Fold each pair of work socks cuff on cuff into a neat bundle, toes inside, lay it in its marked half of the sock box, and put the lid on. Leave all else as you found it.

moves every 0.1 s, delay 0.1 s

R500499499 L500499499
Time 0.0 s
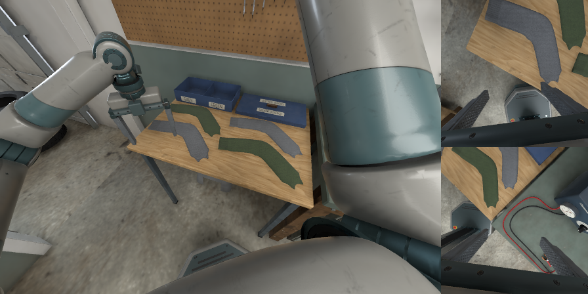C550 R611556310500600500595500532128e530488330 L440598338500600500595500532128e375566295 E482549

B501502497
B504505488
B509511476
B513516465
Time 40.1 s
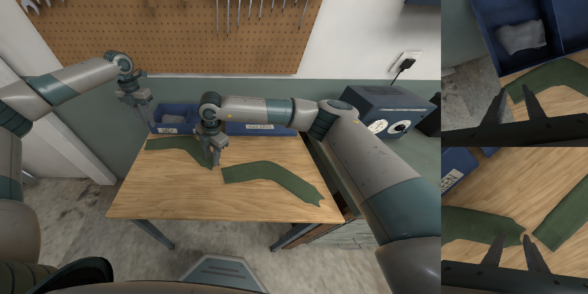C547 R489629345497600503571504430042e575564329 L412613384503600500599497487032e365553312 E506546

L494515487499480500500
L494522485499484499500
L492529483500489499500
L492533482500494500500e488512486
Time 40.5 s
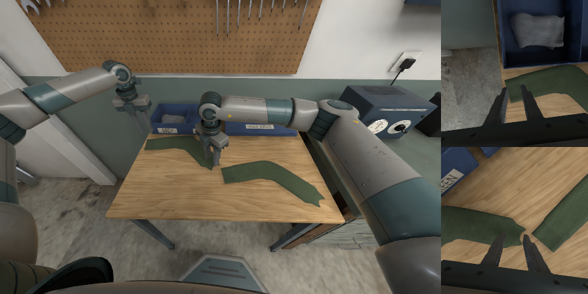C547 R489629345497600503571504430042e575564329 L410621379504600500600496508032e360557308 E506546

L493529484500498500503e491510489
L496519489e495505494
L499508494500500500497
hold
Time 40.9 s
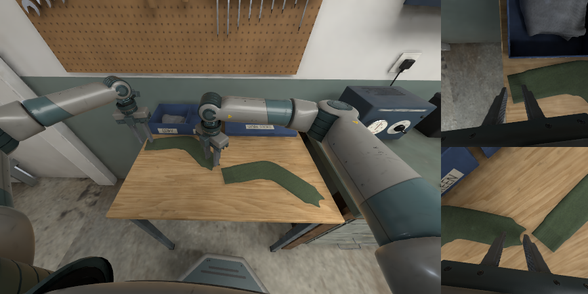C547 R489629345497600503571504430042e575564329 L408630375504600500599496510033e358559304 E506546

hold
hold
L500499499
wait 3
R501503498 L501502499
R501509497 L502507498500501500500
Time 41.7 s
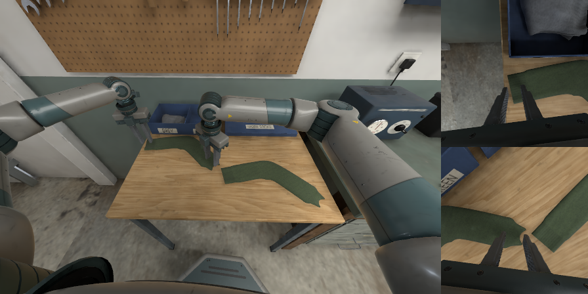C547 R489629345497600503571504430042e575564329 L408630375504600500599496510030e358559304 E506546

R501513496500501500500 L503511498
R501513497 L502511499
R501509498 L502508499
R501506499 L501505499
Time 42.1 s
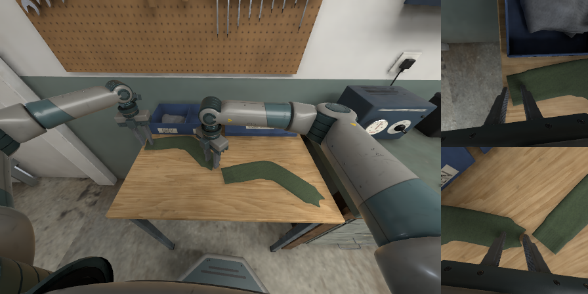C547 R489633344497600503571504429042e575567329 L408634375504600500599496509030e358561304 E506546

R500503500500500500483 L501503499500500500490
R498501501 L502503499500500500490
R497501502500500500490 L503502499500500500490
R497501503500500500490 L504502499500500500490
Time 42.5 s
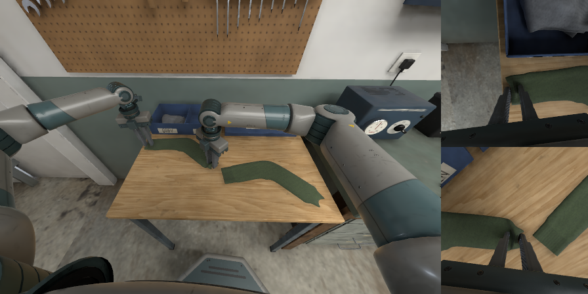C547 R489634345497600503571504429015e574567329 L409634376504600500599496509010e358561305 E506546

R497502504500500500492 L504502499500500501495
R496502504500500500493 L505502499500500501495
R497502503500500500495 L505502499
hold
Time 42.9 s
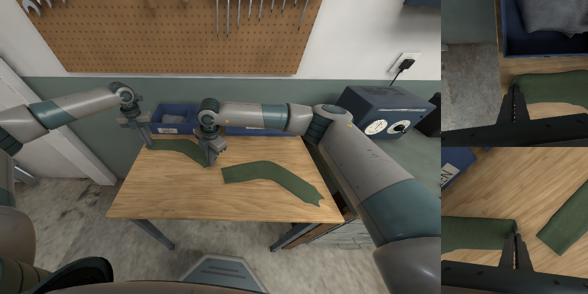C547 R487634347497600503571504429005e573567329 L410634376504600500599496509003e358561306 E506546

hold
hold
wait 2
R504488502 L505488501
R508474505 L510473503
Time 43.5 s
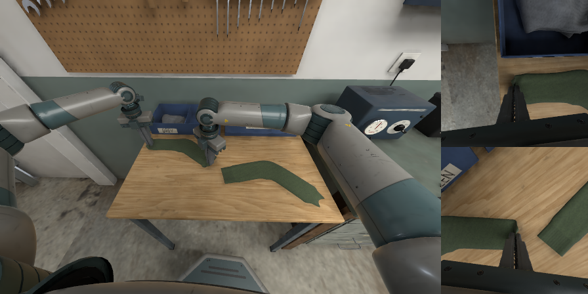C547 R487634347497600503571504429003e573567329 L410634376504600500599496509003e359561306 E506546

R512456506 L515455505
R516445504 L519444504
R523440504 L523440504
R530442504 L528441504e520476520
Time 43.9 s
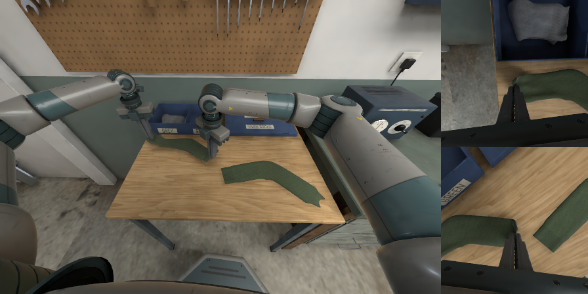C547 R492619349497600503570505429003e577556329 L415619377504600500599496509003e362555309 E506546

R541450502 L538449501e524477523
R549460498500499500500 L548459496e526480523
R556473493 L556473490500499500500e527487523
R559485488499498499500 L561484485500498500500e530491524
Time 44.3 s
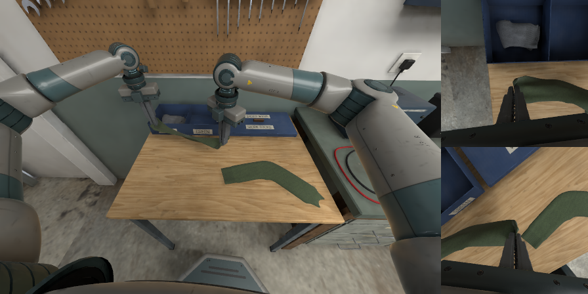C547 R508601349496600504571505430003e592548325 L432601377504600500599496510003e370548317 E506546

R560492485499498499500 L563492481
R560497482499498499500 L563496479
R562499483 L563498480500499499500
R564499485499498500500 L564498481500498499500
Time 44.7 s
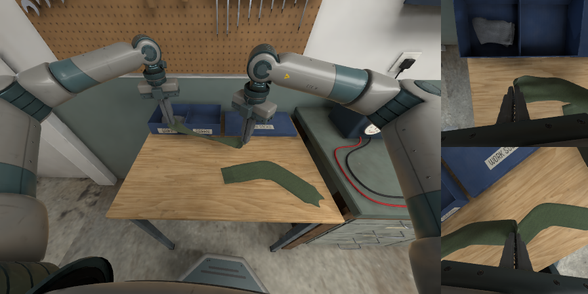C547 R527599345497600503572505431003e611548317 L451599371503600501599497511003e381546325 E506546

R565499486 L565500482e542497524
R565500487 L566500481499498500500e547495524
R564501486500499499500 L565500482e548494522
R564501486500498499500 L563500482e549496520
